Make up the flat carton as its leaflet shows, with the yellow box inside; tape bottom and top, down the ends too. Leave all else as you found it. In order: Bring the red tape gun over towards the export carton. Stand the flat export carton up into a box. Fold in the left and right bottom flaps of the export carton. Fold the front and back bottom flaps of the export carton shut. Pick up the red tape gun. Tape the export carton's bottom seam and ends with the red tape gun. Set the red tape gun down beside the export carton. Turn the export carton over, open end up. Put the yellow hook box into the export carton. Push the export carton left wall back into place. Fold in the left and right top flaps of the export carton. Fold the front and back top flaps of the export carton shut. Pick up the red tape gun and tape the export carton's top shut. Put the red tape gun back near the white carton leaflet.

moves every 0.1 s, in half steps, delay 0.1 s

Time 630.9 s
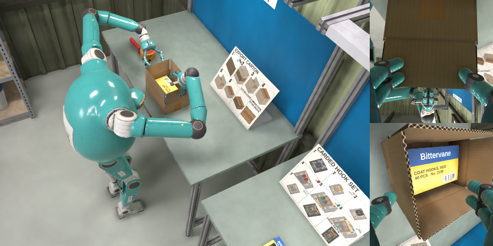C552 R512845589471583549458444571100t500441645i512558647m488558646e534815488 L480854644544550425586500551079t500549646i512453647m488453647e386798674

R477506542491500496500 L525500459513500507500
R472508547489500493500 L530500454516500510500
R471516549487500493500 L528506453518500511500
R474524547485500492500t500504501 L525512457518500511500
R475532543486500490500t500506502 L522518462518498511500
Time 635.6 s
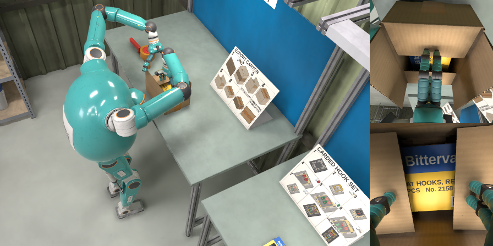C552 R499867611501600500449501586102t500440646i512559646m488558646e517806538 L487850631525586456586501551126t500602626i512397628m488398629e400791674

hold
Rt500501500 L501500502
Ri500497500
Rt500502500 L502500500
hold
Ri500499501
Ri500499501m500500501 Lt500490511m500511509
Lt500480516m500519513
Lt500480514m500523514
Lt500484510i500505505m500524512
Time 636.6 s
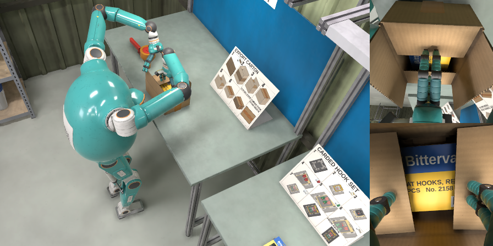C552 R499867611501600500449501586101t500440645i512558647m488559647e517806538 L488850631526586456586500551126t500594634i512398628m488405635e400791674

Lt500472513i500516513m500524511
Rt500502501 Lt500472512i500522515m500525510
Li500519511m500525508
Ri500500501m500500499 Li500524511m500525507
Ri500501500 Li500525509m500525506
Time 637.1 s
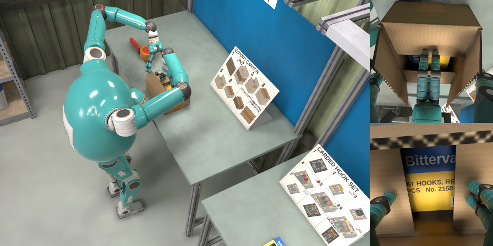C552 R499867611501600500449501586101t500440646i512557647m488558647e517806538 L488850632526586456586500551126t500567649i512420644m488427646e400791674

Rt500503500 Li500524507m500526505
Li500526506m500526504
Li500526504m500526502
Li500526503m500526501
Li500525502m500526499
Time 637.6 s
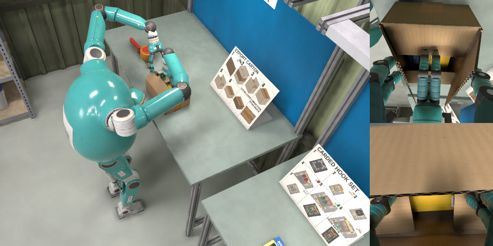C552 R499867611501600499449501586100t500441645i512558647m488558646e517806538 L487850632526586457586500551100t500565650i512444652m488452652e400791674

hold
hold
L500506498i500512500
L501512496t500497501i500506500m500499500
L501518496t500501500i500499500m500495501
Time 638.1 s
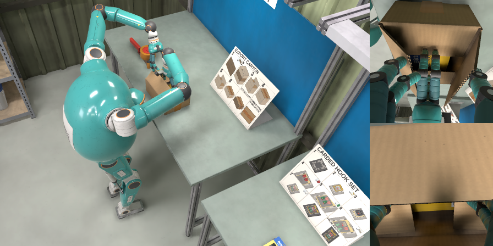C552 R499867610501600499449501586100t500441645i512558647m488558646e517806538 L488850632526586457586500552081t500564650i512456654m488477651e400791674

L501522496t500502499i500498500m500493500
Ri500500499 L501524496t500502499i500497500m500493500
Lt500502499i500498500m500492500
Rt500501501 Lt500510495i500483495m500486498
Lt500519488i500468488m500474495
